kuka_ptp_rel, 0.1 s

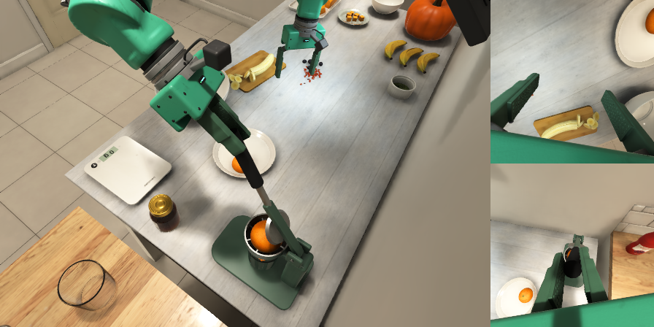R joints 37 -14 49 82 53 -94 160, 521 -507 1213, 72 -2 -70, 16 -97 20, 23. L joints -23 23 -6 79 147 115 -67, 477 9 973, -1 -10 -100, -79 -61 7, 104. Torso joints 530. Base. Camera 627 -767 1564, -21 54 -82, 92 39 2

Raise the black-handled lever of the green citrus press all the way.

R: PTP_REL {A1 -0.24, A2 5.39, A3 -0.51, A4 -5.41, A5 2.08, A6 -0.38, A7 0.84}
R: GRIP(20.5)
